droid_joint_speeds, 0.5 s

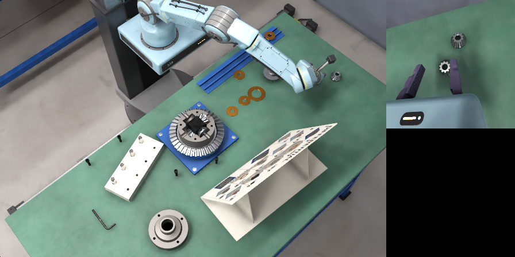R joints -1 60 21 63 24 65 59, 709 281 72, 0 80 -61, 100 1 0, 54. Torso joints 486. Base. Camera 1175 -712 1453, -39 30 -87, 66 75 -4

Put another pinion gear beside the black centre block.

[0.00, 0.11, 0.02, 0.01, 0.06, -0.09, -0.07, 0.26, 0.000, 0.000, 0.000, 0.000]
